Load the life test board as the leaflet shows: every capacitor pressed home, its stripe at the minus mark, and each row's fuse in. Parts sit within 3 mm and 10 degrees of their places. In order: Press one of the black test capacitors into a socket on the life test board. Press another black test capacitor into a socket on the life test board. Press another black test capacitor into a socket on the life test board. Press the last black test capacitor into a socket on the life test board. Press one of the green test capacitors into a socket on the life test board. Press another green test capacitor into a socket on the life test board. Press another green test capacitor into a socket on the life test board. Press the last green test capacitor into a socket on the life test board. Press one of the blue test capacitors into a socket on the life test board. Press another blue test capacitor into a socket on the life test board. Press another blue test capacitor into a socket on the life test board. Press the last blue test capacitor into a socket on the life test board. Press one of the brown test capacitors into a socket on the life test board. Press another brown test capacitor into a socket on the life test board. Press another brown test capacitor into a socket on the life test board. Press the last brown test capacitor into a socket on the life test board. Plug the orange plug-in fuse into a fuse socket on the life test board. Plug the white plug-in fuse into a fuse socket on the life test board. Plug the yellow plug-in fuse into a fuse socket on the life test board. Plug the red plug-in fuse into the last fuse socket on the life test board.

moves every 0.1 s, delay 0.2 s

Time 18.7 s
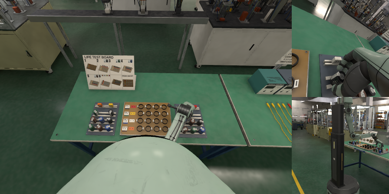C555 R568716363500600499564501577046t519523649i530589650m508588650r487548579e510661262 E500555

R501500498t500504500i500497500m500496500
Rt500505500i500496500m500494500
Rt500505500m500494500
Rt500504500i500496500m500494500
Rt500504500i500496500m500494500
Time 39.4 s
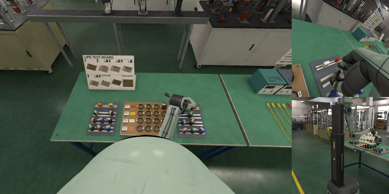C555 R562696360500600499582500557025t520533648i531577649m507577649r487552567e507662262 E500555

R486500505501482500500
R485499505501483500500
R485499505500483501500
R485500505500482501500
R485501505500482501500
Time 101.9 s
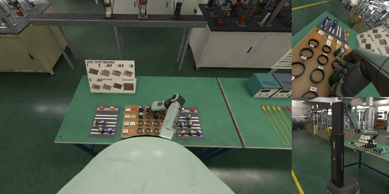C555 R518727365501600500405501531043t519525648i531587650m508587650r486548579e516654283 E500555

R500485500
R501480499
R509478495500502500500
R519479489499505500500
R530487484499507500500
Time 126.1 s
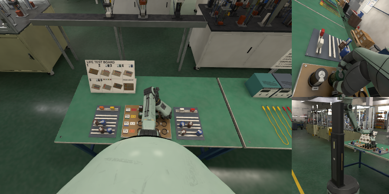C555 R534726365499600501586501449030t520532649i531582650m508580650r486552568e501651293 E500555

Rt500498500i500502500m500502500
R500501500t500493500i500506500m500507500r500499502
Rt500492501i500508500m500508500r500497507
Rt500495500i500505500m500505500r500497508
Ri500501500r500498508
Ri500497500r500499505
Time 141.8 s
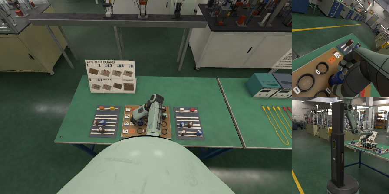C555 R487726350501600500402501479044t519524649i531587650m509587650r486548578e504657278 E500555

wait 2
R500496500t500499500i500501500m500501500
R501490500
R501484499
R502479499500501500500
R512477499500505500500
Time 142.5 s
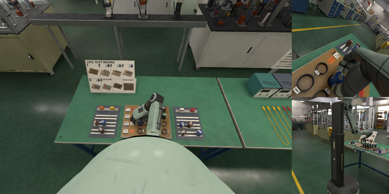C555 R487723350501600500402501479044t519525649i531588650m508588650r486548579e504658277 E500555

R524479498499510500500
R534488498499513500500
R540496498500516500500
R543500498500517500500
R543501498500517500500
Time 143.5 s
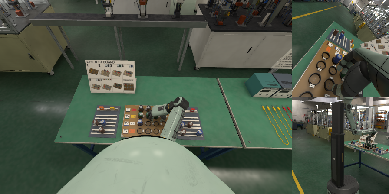C555 R523714349500600500404500529045t519524649i531588650m508588650r486548579e514659269 E500555

R544500500500517499500
R543501500500517499500
R543501500500517499500
R540501499500515499500
R535502498500513499500
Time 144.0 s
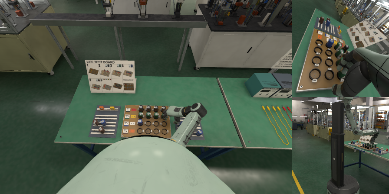C555 R547714348500600500419500558045t519524649i531588650m508588650r486548579e522658269 E500555

R529504499500512499500
R524506499500510499500
R518510499500507499500
R513511499500505499500
R509508499500503499500
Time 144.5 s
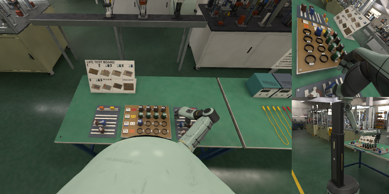C555 R565717347500600499435500576045t519524649i531588650m508588650r486548579e527656269 E500555

R506505499500502500500
hold
hold
R500500500500500499500
hold
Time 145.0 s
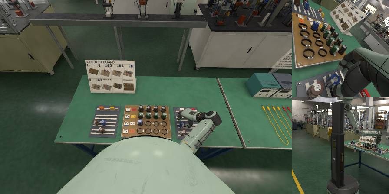C555 R568719347500600499438501578045t519524649i531588650m508588650r486548579e528656269 E500555

R499501500
R499503500
R499506500
R499509501
R499511501
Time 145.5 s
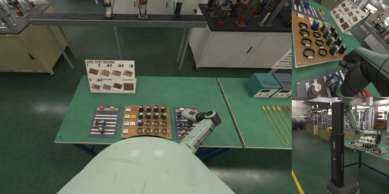C555 R568721347501600499438501578045t519524649i531588650m508588650r486548579e528656269 E500555

R499511500
R500510500
R500509500
R500507500
R500505499
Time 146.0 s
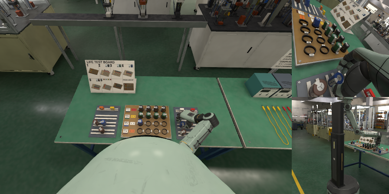C555 R568726347501600499438501578045t519524649i531588650m508588650r486548579e529656270 E500555

R500503499
hold
R500501500
Rt500502500i500498500m500499500
Rt500505500i500495500m500495500
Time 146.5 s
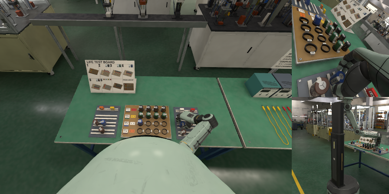C555 R568729347501600499438501578045t519524649i531588650m508588650r486548579e529655270 E500555

Ri500495500
Rt500504500i500495500m500495500
Rt500504500i500495500m500495500
Rt500504500i500495500m500495500
Rt500504500i500495500m500495500
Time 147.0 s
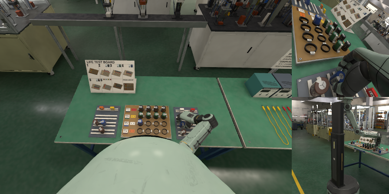C555 R568729347501600499438501578032t520530649i531581650m508582650r486548579e529655270 E500555

Rt500500499i500499500m500499500
Rt501511497i499495498m500496498r500500499
Rt502523494i499490497m500491496r500500496
Rt503530490i498486495m499487494
Rr500500496
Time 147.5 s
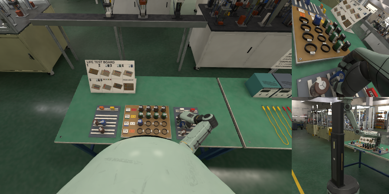C555 R568729347501600499438501578027t520533648i531578650m508579649r486548578e529655270 E500555

Rt502529491i498485496m499486495r500500497
Rt502528491r500500497
Rr500501497
R500499500
R500496500r500501497
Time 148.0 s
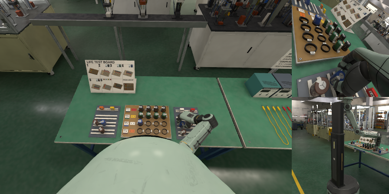C555 R568729347501600499438501578026t520534648i531578650m507579650r486549572e529655270 E500555

R500491500
R499484500i498484495m500486494r500501497
R499477499
R497470500500502500500
R493466501500506500500r500502499
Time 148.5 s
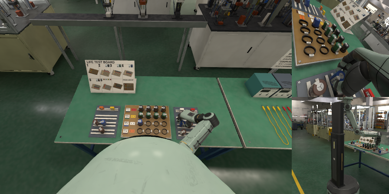C555 R567720347501600499438501579025t520534648i531578650m508579650r486550568e528656269 E500555

R485472502500511501500
R479481502500515501500
R476490502500517500500
R476497501500518500500
R476500501500517501500
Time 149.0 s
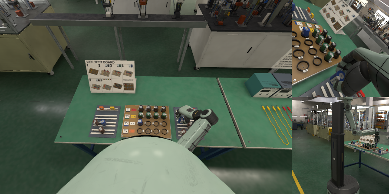C555 R558709348501600499460501592025t520534648i531578650m508579650r486552567e517660261 E500555

R476500501500517500500
R477500501500517500500
R476500500500517500500
R477500500500517500500
R477500500501518500500
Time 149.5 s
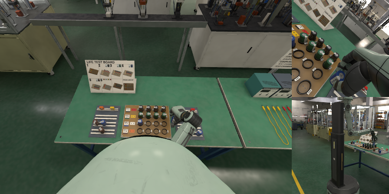C555 R546709348500600498490502599025t520534648i531578650m508578650r486552567e505663250 E500555

R477500501501518500500
R476500500500517500500
R476500501500517500500
R476500502500517500500
R477500502501517500500
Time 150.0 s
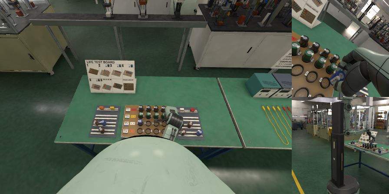C555 R533709349500600499524501597025t520534648i531578650m508578650r486552567e498664240 E500555

R477501501501517500500
R477500502500517501500
R477499502500517501500
R477500502500517500500
R476500501500517500500
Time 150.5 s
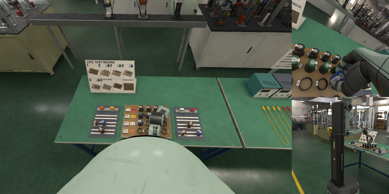C555 R519709350499600500557501582025t520534648i531578650m508578650r486552567e498664237 E500555

R476499500500517501500
R477500500499517501500
R478504501499517500500
R480509502500515500500
R485516501500511501500
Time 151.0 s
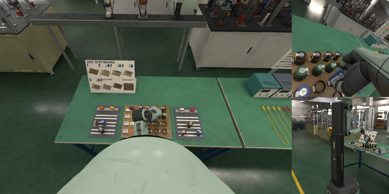C555 R508709350500600500579500561025t520534648i531578650m508578649r486552567e499664243 E500555

R491520501499507501500
R496520500
R499518499
R500513499500500500500
R500508500
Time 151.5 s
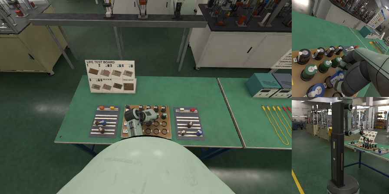C555 R503719350499600499586501552025t520534648i531578650m508578649r486552567e498664246 E500555

hold
R500501500
hold
hold
hold
R500501501
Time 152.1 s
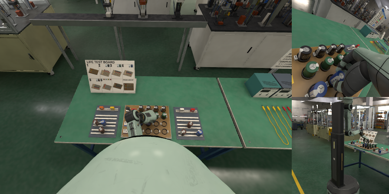C555 R503722350499600499586501551025t520534648i531578650m508578649r486552567e498664246 E500555

R501502502
R501504502
R500505501
R500505500
R500505500
R500505500
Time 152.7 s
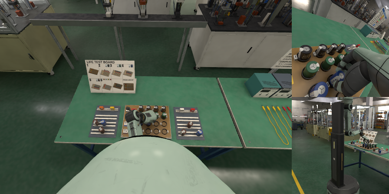C555 R503724351499600499586501551025t520534648i531578650m508578649r486552567e498664247 E500555

R500505499
R500507499
R500508499
R500510500
R501511500
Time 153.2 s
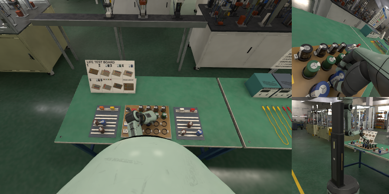C555 R503726351499600500586501551025t520534648i531578650m508578649r486552567e498664247 E500555

R500500501
R500500500
hold
hold
hold
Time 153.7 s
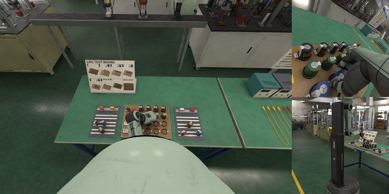C555 R503726351499600499586501551025t519533648i531577650m508578649r486552567e498664247 E500555

hold
Rt503528491i498487496m500487495
R501501500t501514497i499494498m500494498
Rt500499500i500500501m499500500
Ri500501500m500501500
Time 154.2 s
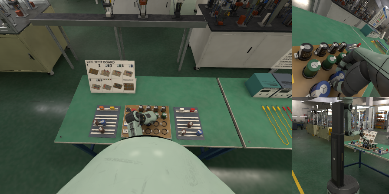C555 R503726351499600499586501551026t520532648i531578650m508578649r486552567e498664247 E500555

R500501500500501500500m500501500
Rt500500499i500501500m500501500
R500501500500500500500t500499500i500502500m500502500
Rt500496500i500506500m500506500r500499501
Rt500493500i499508499m500508500r500498506
Rt500495500i499506500m500505500r500497508
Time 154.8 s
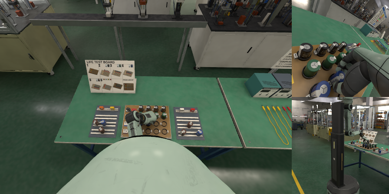C555 R503727351499600499586501551032t519530648i532580650m508581649r486552567e498664247 E500555

Rt500498500r500497508
Rr500499506
Rr500500504
hold
hold
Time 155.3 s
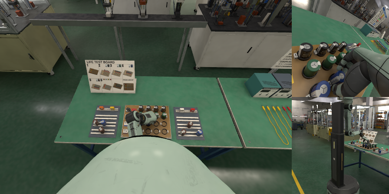C555 R503727351499600499586501551043t519525648i531587650m508587649r486548578e498664247 E500555

R500496500t500499501i500501500m501501501r500500501
R500491500
R500484499t500499500m500501500
R498479499
R488478500500498500500
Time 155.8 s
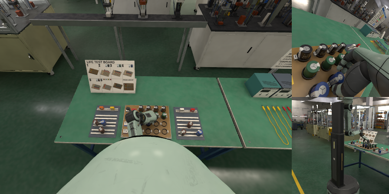C555 R503722350499600500586501551045t519524649i531588650m508588650r486549580e498664247 E500555

R476480501500497500500
R464487502500495500500
R456495502499494500500
R453500501499494500500
R452502500500494501500
